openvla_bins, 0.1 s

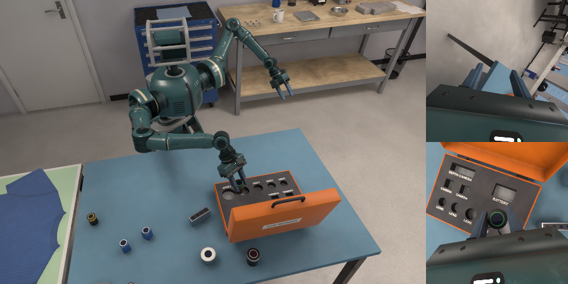R 110 174 1147, 38 86 34, -70 50 -51, 38. L 425 -264 1631, 48 87 9, 44 -15 -88, 60. Base. Camera 1857, -3 -73 -69

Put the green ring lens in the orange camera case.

128 128 128 128 128 128 74 128 128 128 128 128 128 138 131 130 130
